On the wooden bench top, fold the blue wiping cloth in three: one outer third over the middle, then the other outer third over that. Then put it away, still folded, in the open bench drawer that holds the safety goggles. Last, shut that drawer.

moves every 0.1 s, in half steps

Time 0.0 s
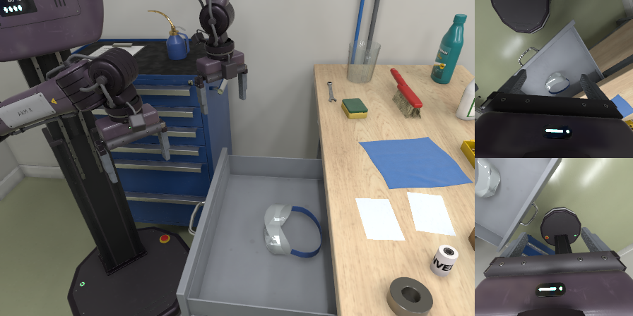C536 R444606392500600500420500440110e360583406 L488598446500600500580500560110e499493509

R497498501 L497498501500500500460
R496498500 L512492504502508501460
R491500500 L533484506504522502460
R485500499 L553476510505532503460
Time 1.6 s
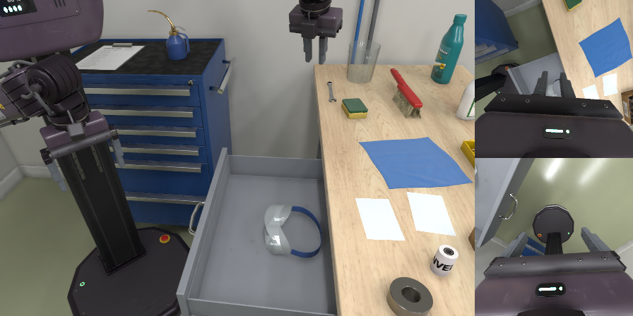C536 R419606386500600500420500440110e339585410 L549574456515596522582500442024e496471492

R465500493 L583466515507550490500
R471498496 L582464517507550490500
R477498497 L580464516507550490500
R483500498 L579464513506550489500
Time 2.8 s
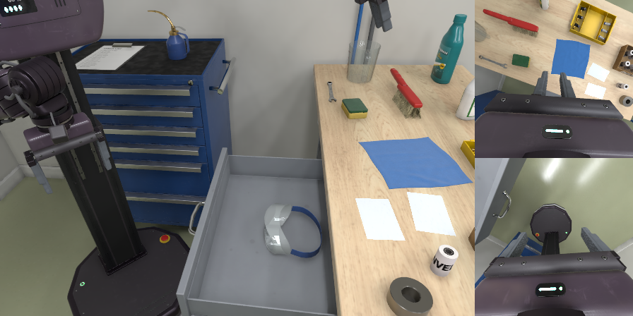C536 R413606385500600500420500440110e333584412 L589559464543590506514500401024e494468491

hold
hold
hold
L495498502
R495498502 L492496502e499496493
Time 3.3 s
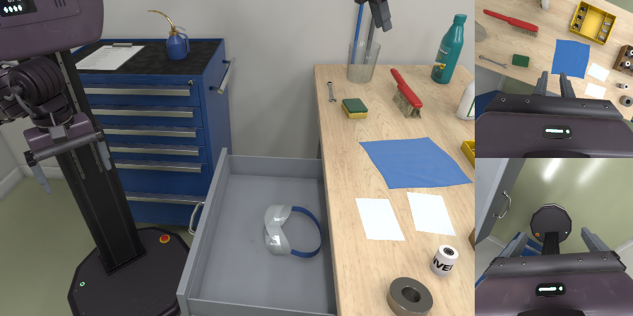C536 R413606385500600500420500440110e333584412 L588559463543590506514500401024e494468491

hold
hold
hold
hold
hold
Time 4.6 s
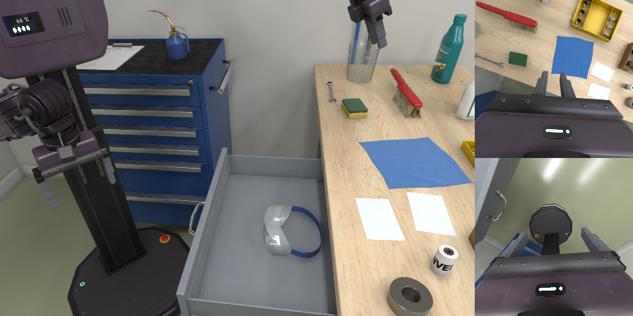C536 R413616385500600500420500440110e332594413 L588569464543590506514500401024e494479491

R497542501e503540499 L497540501e505544496
R497540501e503540499 L496538503e502542496
R497540501e503540499 L495538502e502542496
R497536501e505540498 L496534500e502542496
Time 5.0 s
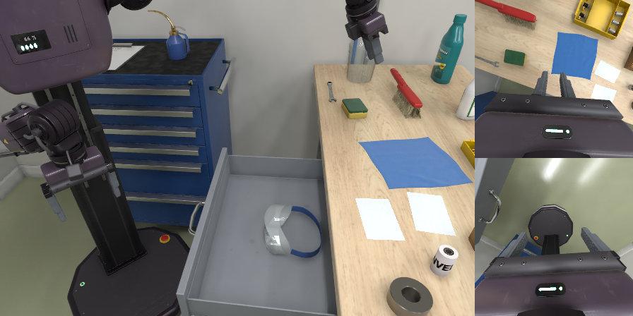C536 R413627385500600500420500440110e332603413 L588580464543590506514500401024e494488491

R498536499e505540498 L497534501e502542496
R498536499e505540498 L497534501e502542496
R497540501e503540499 L497538501e503542495
R497538501e503540499 L496536500e502542496
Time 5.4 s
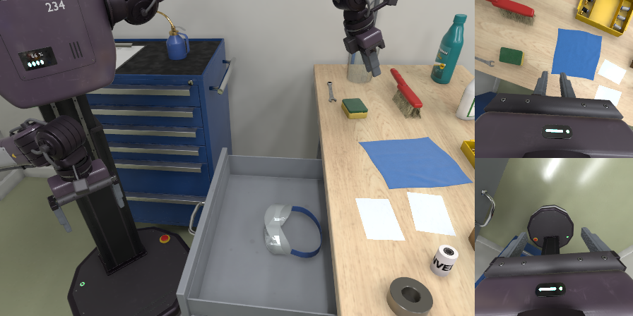C536 R413636385500600500420500440110e332612413 L588588464543590506514500401024e494497491

R497536501e503540499 L496534500e502540496
R497536501e505540498 L497534501e502540496
R497540501e503540499 L497538501e503542495
R498538499e503540499 L497538501e502542496
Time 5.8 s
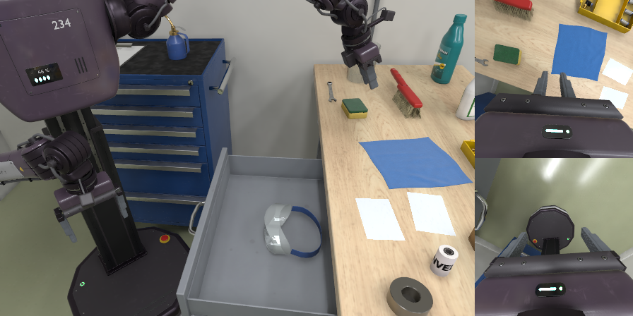C536 R413645385500600500420500440110e332621413 L588597464543590506514500401024e494505491

R498536499e503540499 L496534500e502540496
R497538501e503540499 L495536502e502542496
R497538501e503540499 L496536503e502542496
R497536501e503540499 L497534501e502542496
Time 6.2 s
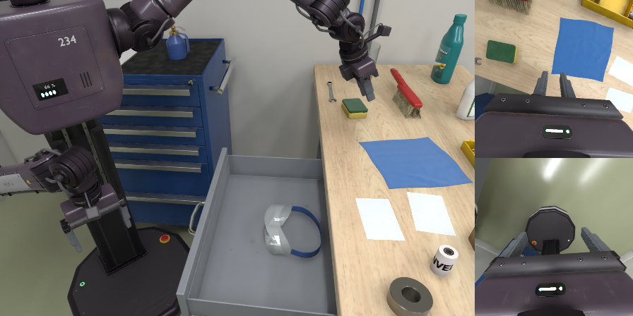C536 R413654385500600500420500440110e332630413 L588606464543590507514500401024e494514491

R497538501e503540499 L497536501e502542496
R497540501e503540499 L497538501e502542496
R498540499e503540499 L497538501e502542496
R498538499e503540499 L496536500e502542496
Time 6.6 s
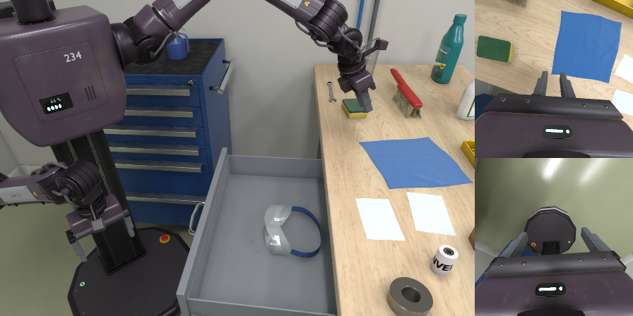C536 R413663385500600500420500440110e332639413 L588615464543590506514500401024e494523491

R497538501e503540499 L496536500e502542496
R497538501e503540499 L497536501e502542496
R497538501e503540499 L497536501e502542496
R497536501e504540497 L497536501e502542496
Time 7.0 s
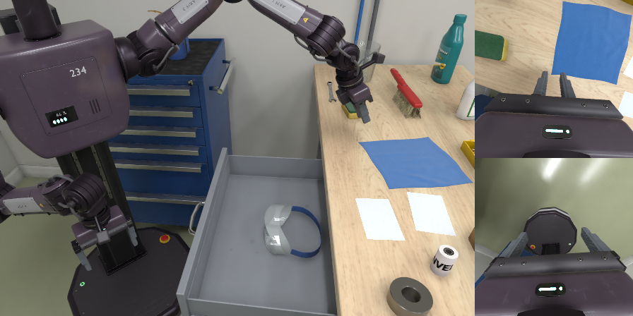C536 R413671385500600500420500440110e332647413 L588624464543590507514500401024e494532491

R498538499e503540499 L497536501e502542496
R498536499e504540500 L497534501e502540496
R497530501e505540498 L496528500e499538497
R497522501e506538497 L496520500e499532497
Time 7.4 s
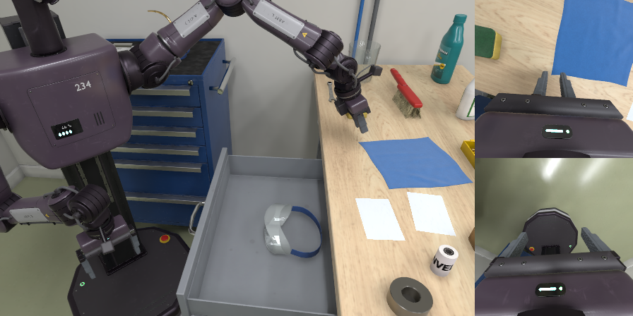C536 R413679385500600500420500440110e332656413 L588632464543590507514500401024e494540491

R497516501e505524498 L497514501e500522496
Re503510499
hold
hold
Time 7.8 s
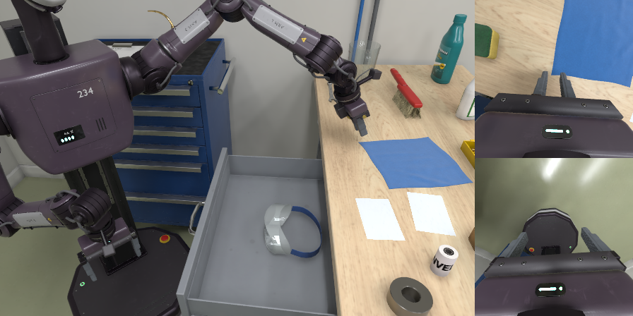C536 R413681385500600500420500440110e333660413 L588634464543590506514500401024e494543491

L509514500
L521528500500502500500
L521532500
L513528500
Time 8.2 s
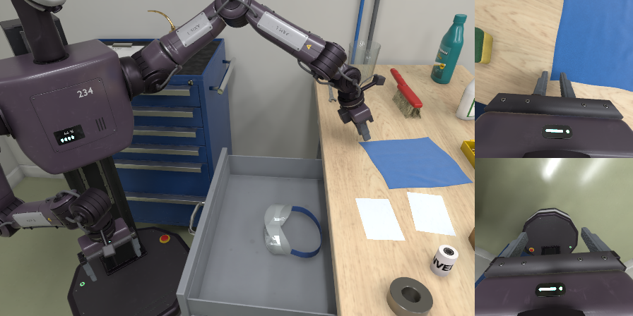C536 R413681385500600500420500440110e333659413 L592639463543590506513500401024e497547488

L504522500
L500514500
L497506501
hold
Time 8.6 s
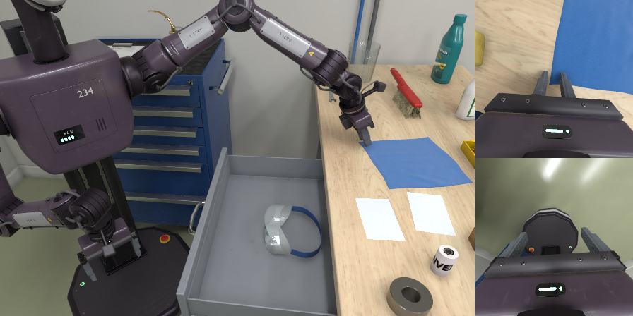C536 R413681385500600500420500440110e333659413 L593643463543590506514500401024e498549487

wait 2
L497502501
L497504501
hold
R500500500 L497506501
hold
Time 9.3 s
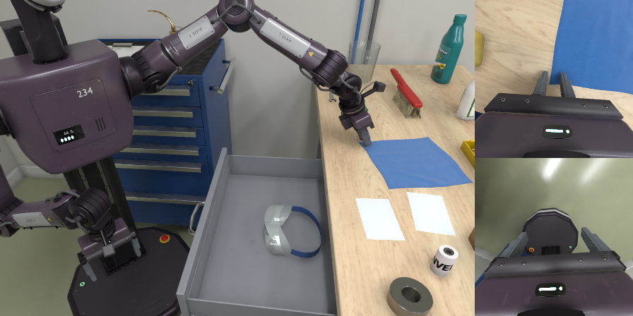C536 R412681385500600500420500440110e333659413 L593643463544590506514500401024e498549487

hold
hold
L496506503499500502476
hold
hold
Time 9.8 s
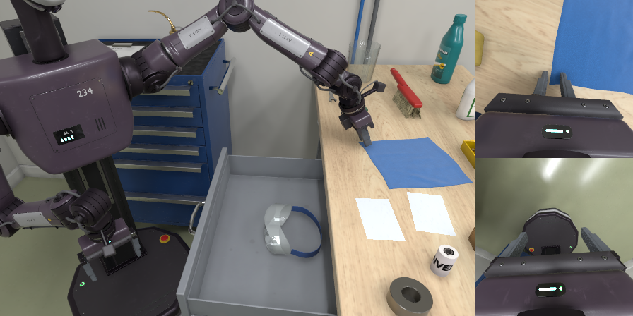C536 R413681385500600500420500440110e333660412 L593643463544590505514499401024e498550488

hold
hold
L495506504
L495506504502500501500
hold
